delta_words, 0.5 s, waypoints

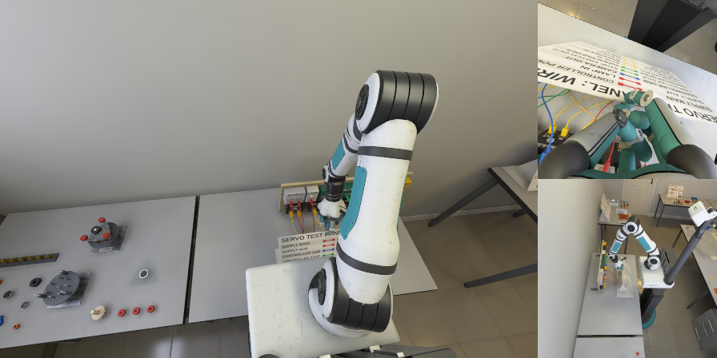R 248 809 345, 6 88 -46, -87 27 40, 17, tips 0 32 87, 7 -3 145, -9 -8 125, -4 4 144, 19 3 102. Base. Camera 1875, 0 80 60, 100 0 0

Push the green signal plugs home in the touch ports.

R left 4 up 9 away 19 open 11t500496513i482513485m496490485r516487485l501503491 B500500500
